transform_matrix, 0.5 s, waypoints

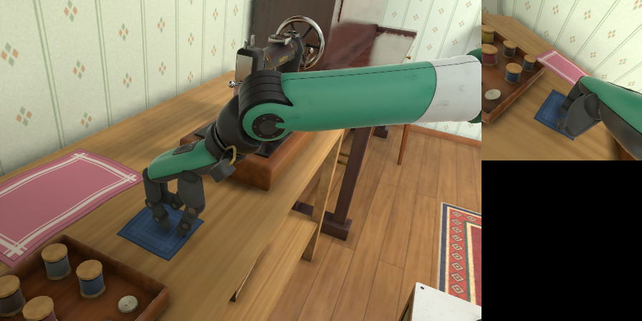R 385 -702 21, 0 -1 -100, 4 -100 1, 0, tips 22 45 153, 24 75 155, 8 54 93. Camera 773 -415 424, -79 -36 -50, -46 89 8
matrix: 0.999 0.040 0.000 0.385 0.040 -0.999 -0.011 -0.702 -0.001 0.011 -1.000 0.021; gripper: 0.000; thumb: 0.022 0.045 0.153; index: 0.024 0.075 0.155; middle: 0.008 0.054 0.093

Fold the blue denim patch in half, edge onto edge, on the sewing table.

matrix: 1.000 -0.010 0.000 0.348 -0.010 -0.999 0.040 -0.621 -0.001 -0.040 -0.999 0.017; thumb: 0.022 0.043 0.153; index: 0.023 0.073 0.155
